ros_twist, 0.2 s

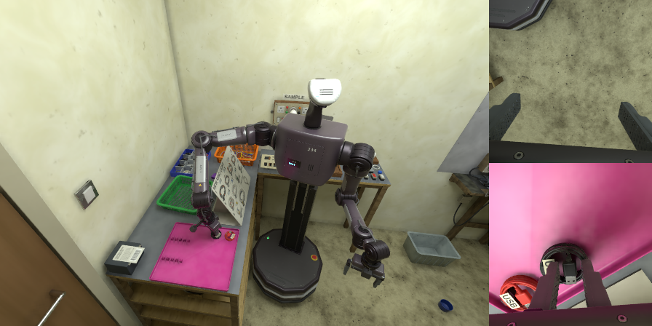R 407 -331 832, -19 5 -98, -26 -96 0, 24. L 324 369 841, 0 0 -100, 0 100 0, 110. Base. Camera 991 143 1818, -72 -37 -59, -46 89 0

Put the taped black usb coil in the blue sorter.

right_twist: {linear: {x: 0.000, y: 0.000, z: -0.003}, angular: {x: 0.00, y: 0.00, z: 0.00}}
right_gripper: {position: 0.024}
left_twist: {linear: {x: 0.000, y: 0.000, z: 0.000}, angular: {x: 0.00, y: 0.00, z: 0.00}}
left_gripper: {position: 0.110}
cmd_vel: {linear: {x: 0.000, y: 0.000}, angular: {z: 0.00}}
